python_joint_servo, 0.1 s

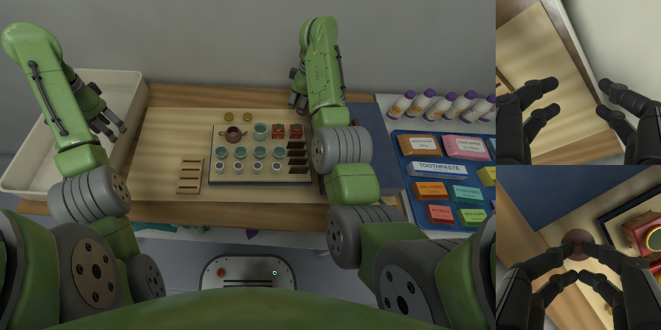R joints -2 31 45 31 131 133 -19, 648 -176 86, 1 -1 -100, -89 46 -2, 9, tips 18 -12 147, 18 13 146, -18 6 145, -18 -8 145. L joints 27 -2 91 28 72 -161 -75, 487 399 160, 0 -1 -100, 51 86 -1, 46, tips 18 30 146, 18 -31 147, -18 -31 147, -18 31 147. Torso joints 615. Base. Head 0 62. Camera 99 1 682, 47 0 -88, 0 -100 0
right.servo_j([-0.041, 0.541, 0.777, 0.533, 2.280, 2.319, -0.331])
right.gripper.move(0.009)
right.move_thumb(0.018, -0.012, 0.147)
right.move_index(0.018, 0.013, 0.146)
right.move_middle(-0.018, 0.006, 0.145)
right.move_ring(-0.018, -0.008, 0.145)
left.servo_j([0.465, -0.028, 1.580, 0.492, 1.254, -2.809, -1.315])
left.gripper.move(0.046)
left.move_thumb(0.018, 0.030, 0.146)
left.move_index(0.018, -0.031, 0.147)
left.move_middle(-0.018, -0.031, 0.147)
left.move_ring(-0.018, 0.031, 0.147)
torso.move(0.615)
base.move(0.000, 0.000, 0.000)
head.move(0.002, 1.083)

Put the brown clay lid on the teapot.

right.servo_j([-0.094, 0.533, 0.869, 0.504, 2.193, 2.440, -0.330])
right.gripper.move(0.000)
right.move_thumb(0.018, -0.008, 0.145)
right.move_index(0.018, 0.006, 0.144)
right.move_middle(-0.018, 0.005, 0.144)
right.move_ring(-0.018, -0.007, 0.144)
left.servo_j([0.465, -0.027, 1.579, 0.492, 1.253, -2.809, -1.316])
left.gripper.move(0.045)
left.move_thumb(0.018, 0.031, 0.146)
